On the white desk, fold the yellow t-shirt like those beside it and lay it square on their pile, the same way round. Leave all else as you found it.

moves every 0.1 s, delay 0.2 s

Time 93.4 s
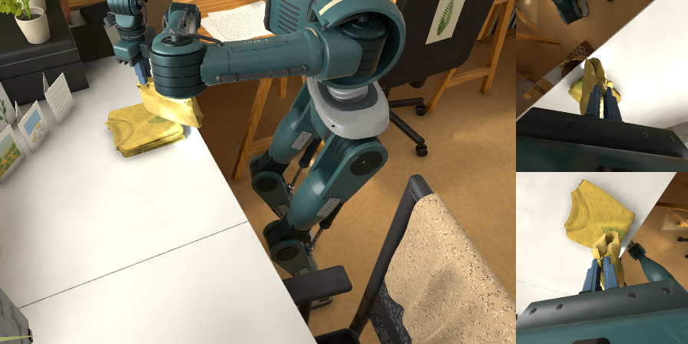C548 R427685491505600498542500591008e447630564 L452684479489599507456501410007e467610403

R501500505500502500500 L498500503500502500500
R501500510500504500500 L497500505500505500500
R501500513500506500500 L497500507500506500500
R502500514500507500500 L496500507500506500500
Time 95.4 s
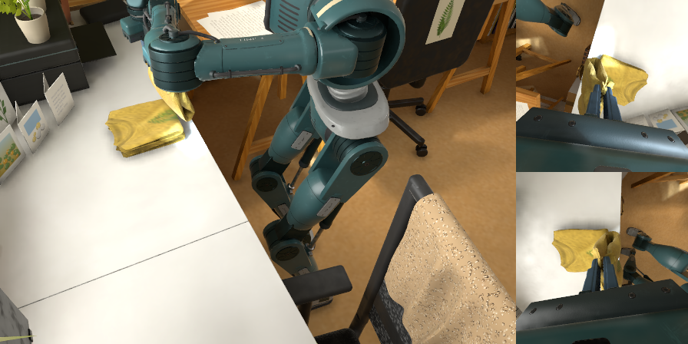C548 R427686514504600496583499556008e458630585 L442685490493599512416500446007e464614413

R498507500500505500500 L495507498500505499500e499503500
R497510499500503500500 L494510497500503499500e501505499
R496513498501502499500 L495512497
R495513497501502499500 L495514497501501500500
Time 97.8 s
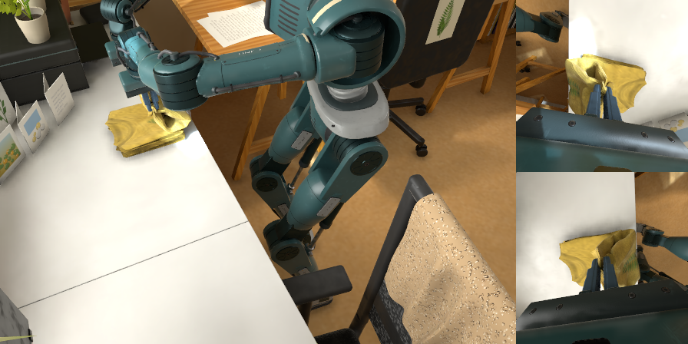C548 R416701510508600498590494544008e453636574 L429701485500599515409506459007e465625414

R492507497501500499500 L492507497
R493508497501500499500 L493508497501501499500
R493509496501500499500 L493509496
R492510496501500499500 L492510496501500499500
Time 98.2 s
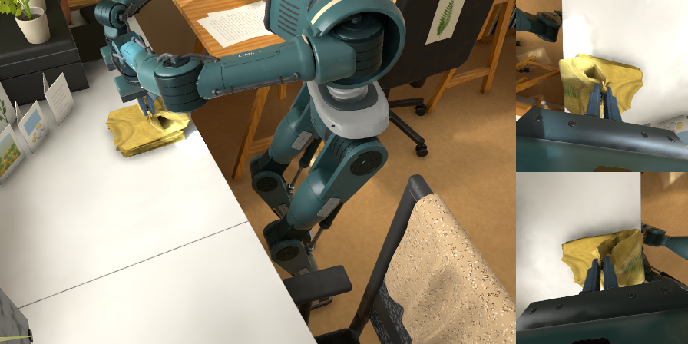C548 R413703509510600498590492544008e452637570 L426703484501599515409507458007e465627415

R491511496 L491510496501500498500
R492511496500501498500 L492511496
R492511497501501498500 L492511496500500499500
R492512496501500499500 L492512496501500499500
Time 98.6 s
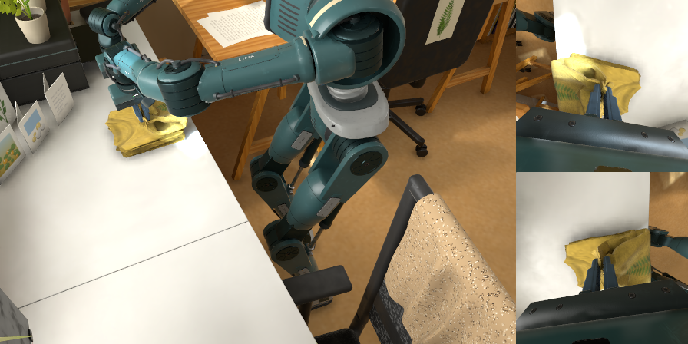C548 R410708507511599499589490544008e450639565 L422708482504599516410511459007e465631416

R492512496501500499500 L492512497501500499500
R493512497 L493512497501500499500
R494512497500500499500 L494512497
R495512498501500499500 L495511497500501499500
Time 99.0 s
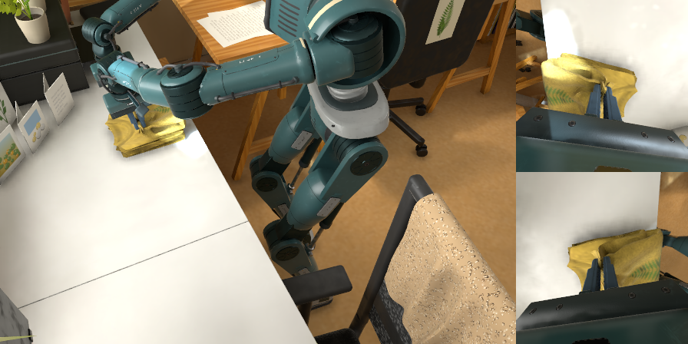C548 R406713505514599501589487543008e449641559 L419713480506598517410513459007e466635420

R496510498501500499500 L496511498500501498500
R497509499501500499500 L497509498501500499500
R498509499 L498508499501500499500
R499508499500501499500 L498507498
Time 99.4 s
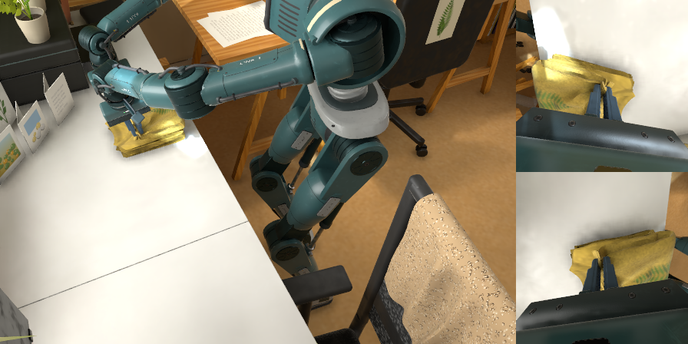C548 R404718504515599501589486544008e449643554 L417718479508598518410515459007e467638424

R499506500 L499506499
R499505500500500499500 L499505499
hold
R500504500501500500500
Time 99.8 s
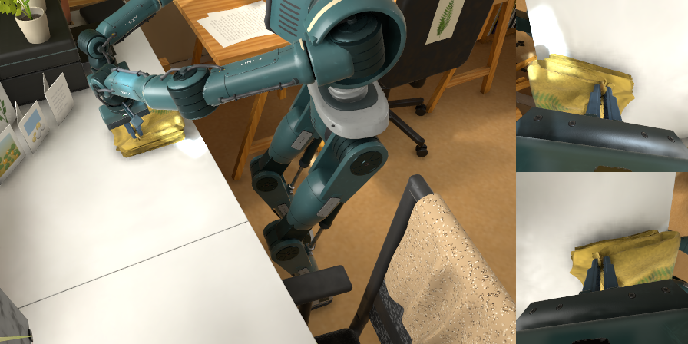C548 R403720504517599501589484543008e448644551 L416720479509598519410516459007e467640426

hold
hold
hold
hold
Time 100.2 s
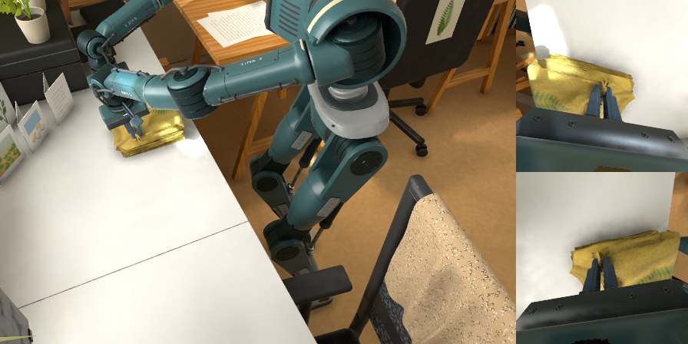C548 R403720504517599502589484543008e448644550 L416720479509598519410516459007e467640426

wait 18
R499502500 L499502498
R499500500 L499500498
R499499500 L499499498
R499499500 L499499499
R498499499 L498499498
R496499498499500501500 L497499498
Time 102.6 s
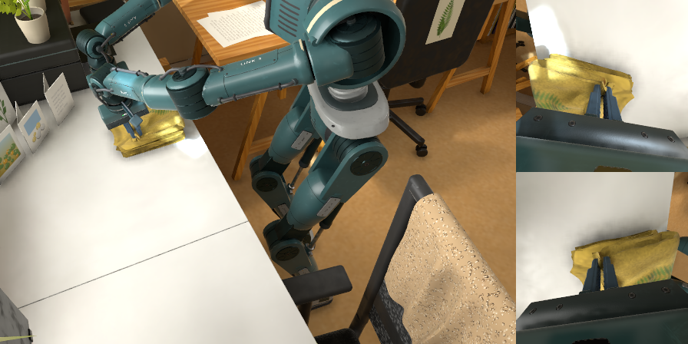C548 R403719504517598502589484543008e448644550 L416719479509598519410516459007e467640425

R495500498 L495500498499500501500
R495501499500501501500 L495501498e499496504
R497500499
R499500499500500501500 L499500499
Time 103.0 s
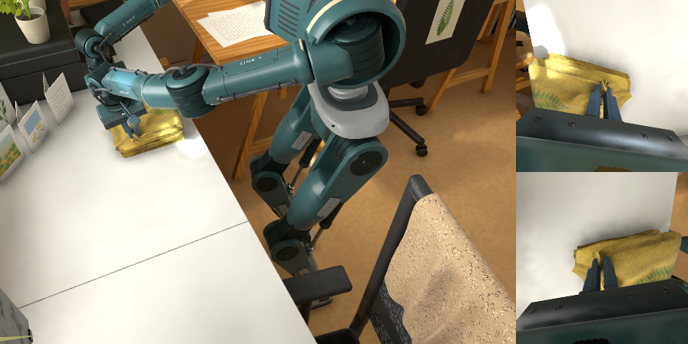C548 R402719503516599501589485544008e448644550 L414719478508598518410515459007e467640426

hold
hold
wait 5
R498502500500500500507 L499502499500500500507
R497503499500500500514 L497503498500500500514
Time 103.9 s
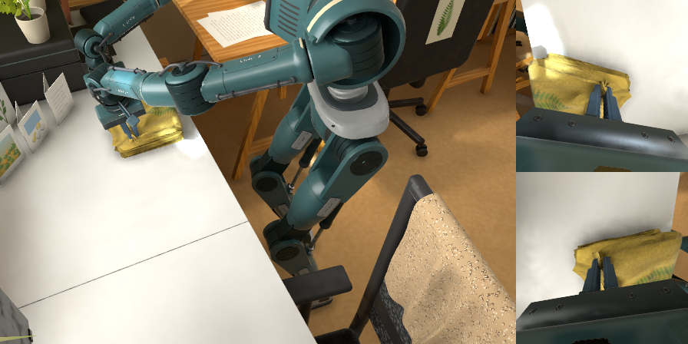C548 R401719503515599501589486543008e448644549 L414719478508598518410515459007e467639427

R497502498 L496502498500500501500
R497500498500500501507 L497500499500500501507
R497499498 L497500499499500501500
R497500498499500501507 L497500499499500501507
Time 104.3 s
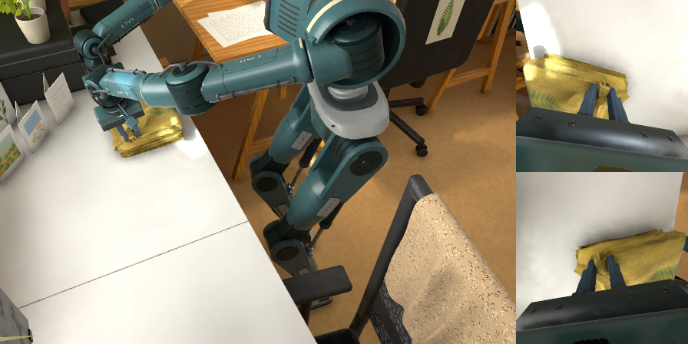C548 R400720503515599501589486543022e448644548 L413719477507598518410514459021e467639427

R496500498 L496500499
R496500499500500501507 L496500498500500501507
R497500499500500501500 L497500499
R497500499499500501507 L497500498499500501507
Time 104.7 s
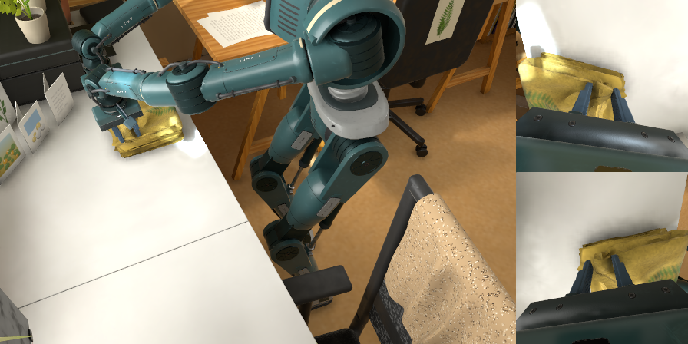C548 R399719502514599500589487543036e448644547 L411719477506598517410513459035e467639428

R497500498499500501500 L497499499
R497500498500500501507 L496499499500500501507
R496500498500500501500 L497500498500500501500
R496500498499500501506 L497500498499500501506
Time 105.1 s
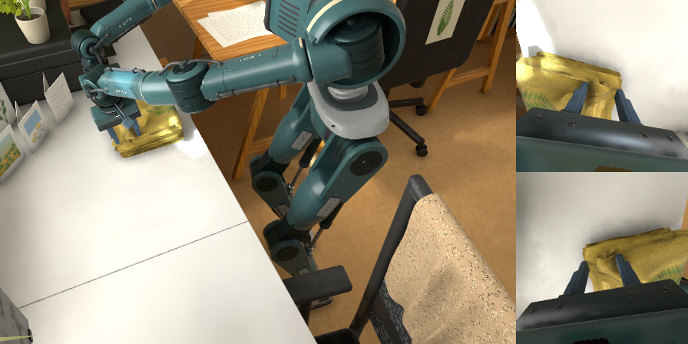C548 R397719501513599500589489544050e448643546 L410719476505599516410512459049e467639429

R497499499 L497500498499500501500
R498499499500500501500 L497500499500500501500
hold
hold
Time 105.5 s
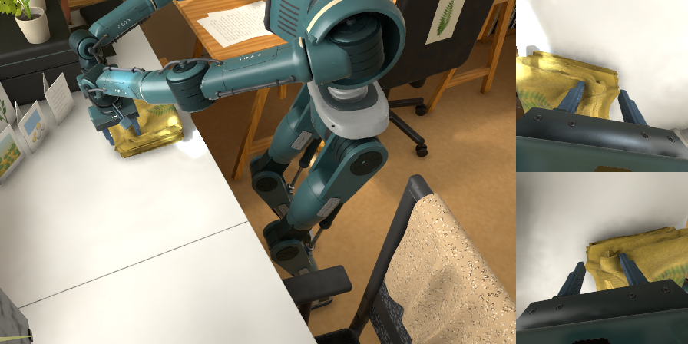C548 R396719501511599499589490544063e447643545 L409719476504599516410510459062e467639429

hold
R500500501499500503497 L500499500498500503497
R500499501497500506496 L501498500497500506496
R501498501497500507500 L502498501497500507500
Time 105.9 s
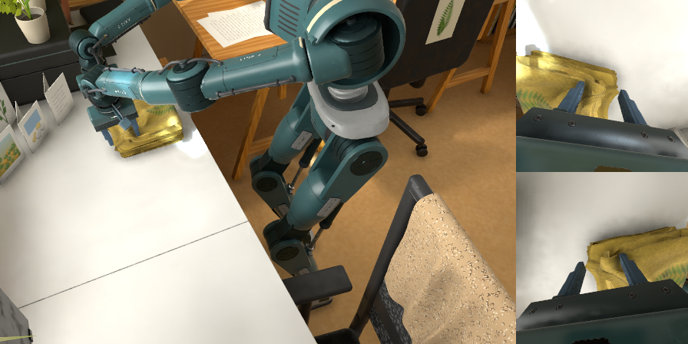C548 R396719500511599499589491544063e447643545 L408719475503599516410510459062e467639429

R501497501496500507497 L501498501497500507500
R500498500496500507500 L500498500496500507500
R500498500496500508500 L500498500496500508495
R499498499496500509500 L500498500496500509500
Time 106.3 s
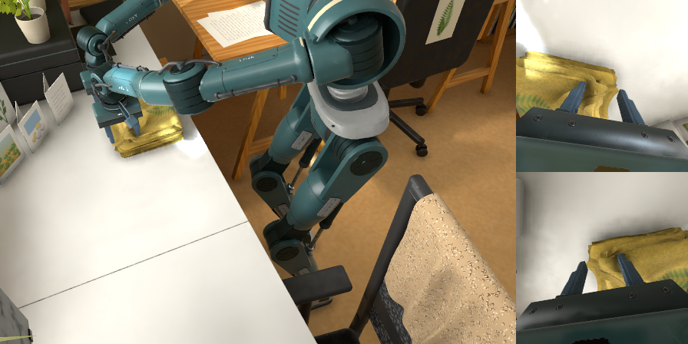C548 R396718501501600495590501544056e449643553 L409718476493599512409499458058e466636424

R498498499495500509497 L499499499496500509500
R498499499496500507500 L498499499497500507500
R498500499498500504500 L497499499498500504500e499494500
R497501498499500502500 L497501498499500502500
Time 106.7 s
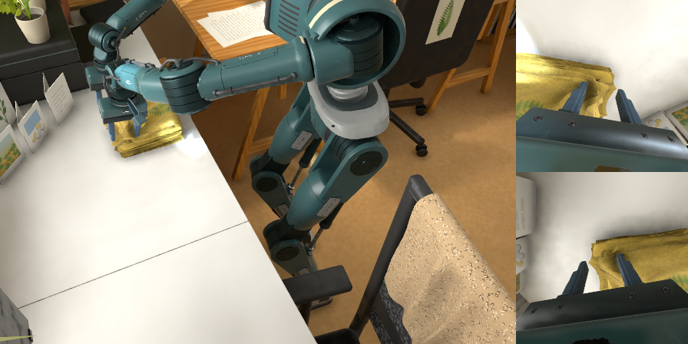C548 R396717501488599488589516543053e451644561 L408717476480598506410484459053e465633421

R495501498 L496501498
R494501497 L494501496
R493500496 L493501496
R492501497 L492501496
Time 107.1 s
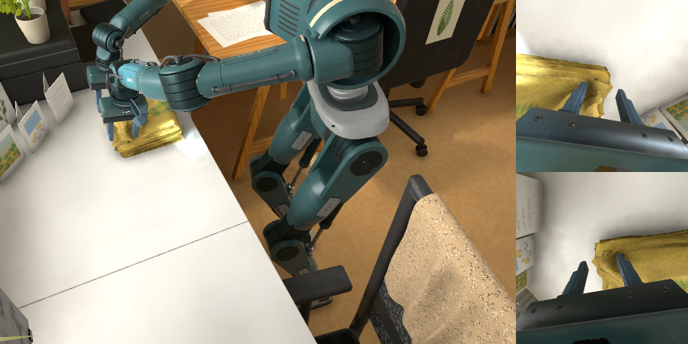C548 R394717500484598486588520543053e451644562 L407717475476597504411480459053e465632421

R492501497 L492501497
R492501496 L493501497
R493501497 L493501497
R494501497 L493501497
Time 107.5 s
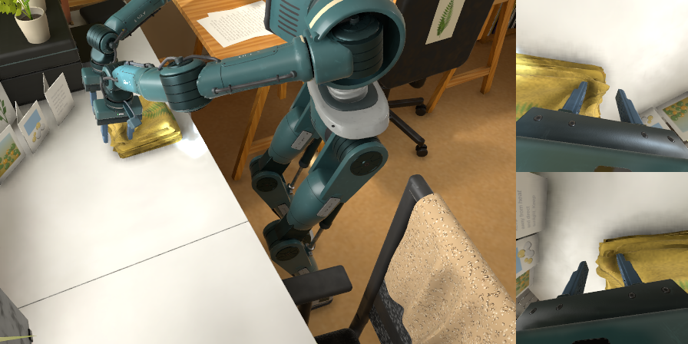C548 R391718498484598486588520543053e450644559 L404718473477597504411480459053e465633422

R494501497 L493501497
R493501497 L493501496
R493502497 L493502496
R494501497 L494502498
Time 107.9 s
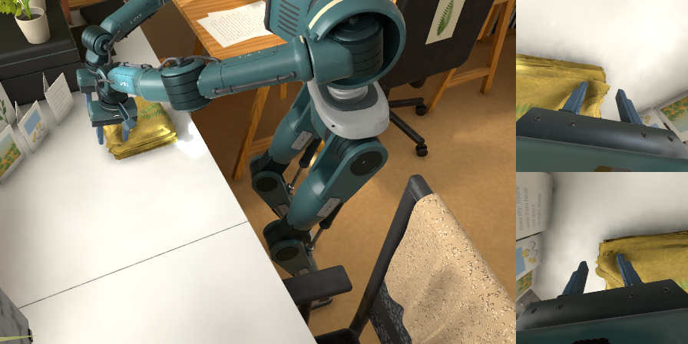C548 R388718497484598486588520543053e449644555 L401718472477597504411480459053e465635424

R494501497 L495501498
R494501498 L495501497
R495501498 L495501497
R496499498 L495499498
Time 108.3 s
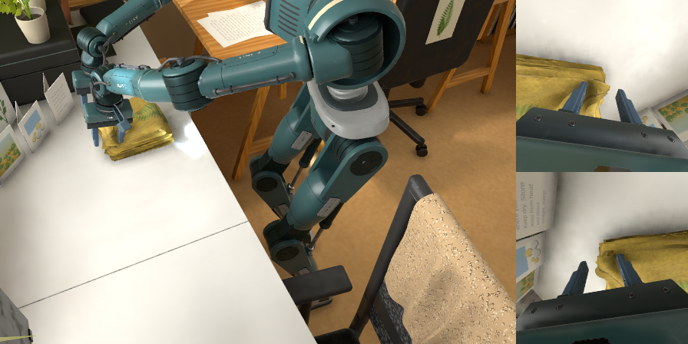C548 R386718496484598486588520543053e449644551 L398718471477597504411480459053e466636426

R497497498 L496497499
R497495498 L496495499
R497493499 L497493499
R497492499 L497491499
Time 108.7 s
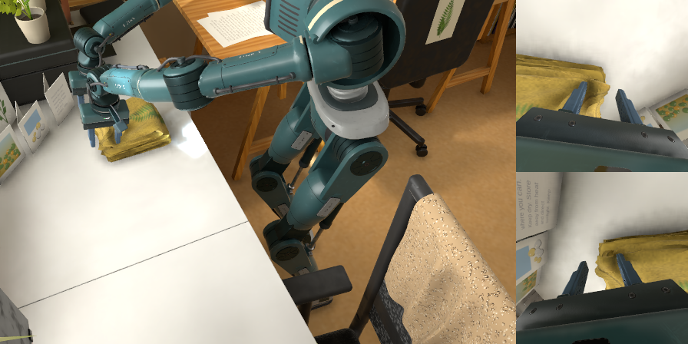C548 R384718495484598486588520543053e448644549 L396718470477597504411480459053e466636427

R498492499 L498491499
R499492499 L499492499
R499492499 L499493499
R499495500
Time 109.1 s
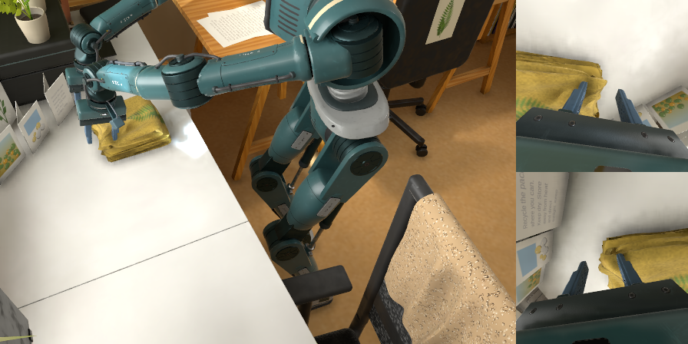C548 R383714495484598486588520543053e447643549 L395714470476597504411480459053e465634426

L499499500
hold
hold
R503499501501500499503 L503499502500500499503
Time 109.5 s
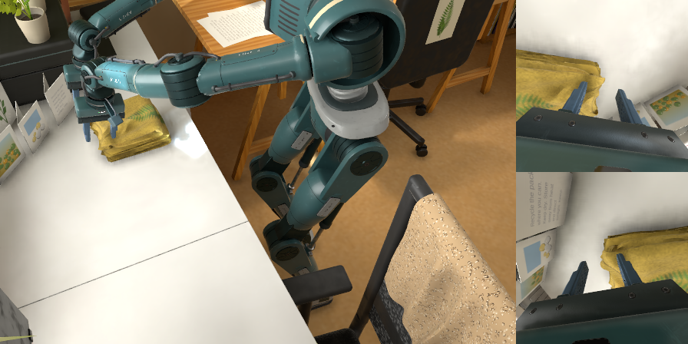C548 R382712494484598486588520543053e447642549 L395712469476597504411480459053e465633425

R507498502501500498507 L507498504501500499506
R510497503501500498500 L509497505501500498500e499494496
R511498504501500497505 L510497505501500497506e499494497
R513498505501500496500 L511498507502500497500e499496496
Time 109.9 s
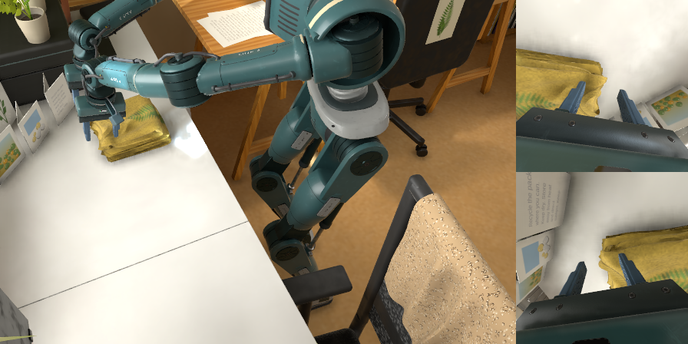C548 R384712495485598487588519543060e447641550 L396712470477597505411481459059e465633424

R513498505501501496507 L511498507502500497506
R513498504501501496500 L511498506502500496500
R514498504501500495506 L512498507503500496507
R514499504501500495500e500496506 L512499507503500496500
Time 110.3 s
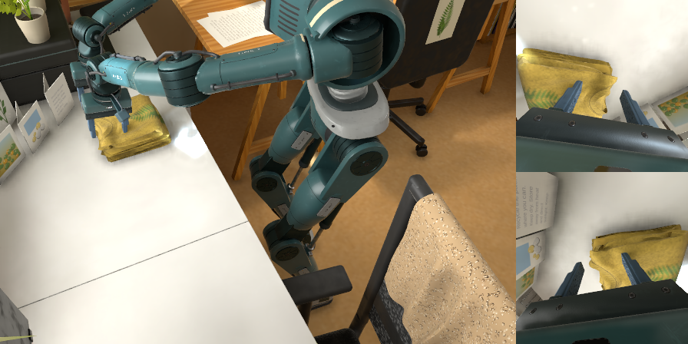C548 R389711497490599489589514543072e448641554 L401711473481598507410486459071e465631423

R512499504501500495507 L511499507503500495507
R510500504501500495500 L510500505503500495500
R508500503501501495504 L508500504503500496503
R506500501501501496500 L505500503502500497500
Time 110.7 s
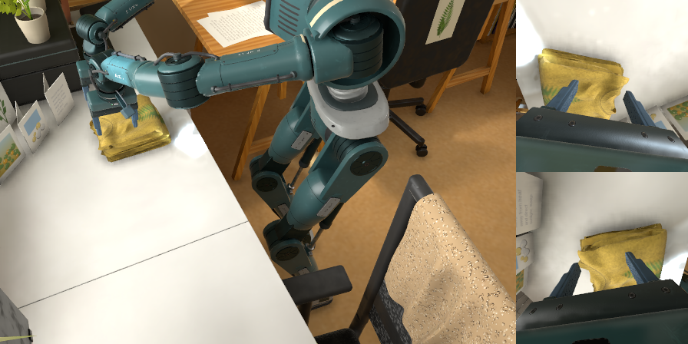C548 R395710499497599490590507543085e448640557 L406710476488599511409494458085e465631421

R504501501501500497500 L503501502501500497500
R502504501 L502504501
R502506501 L502506501
R502507500 L501507500
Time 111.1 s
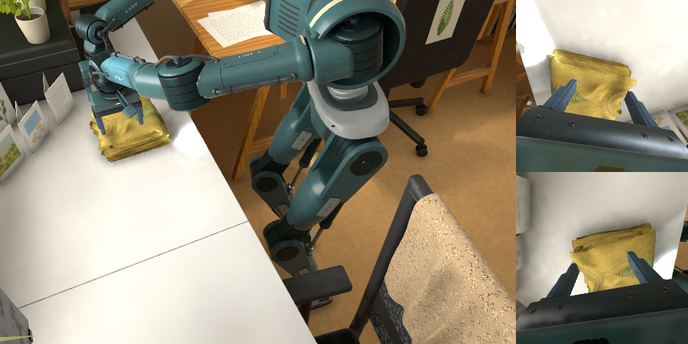C548 R398710500503600492591501542089e448640556 L408711477494599514409500458088e465632421

R501508500 L501508500
R500510500 L501510500
R500510501 L501510501
R501509501 L501509501
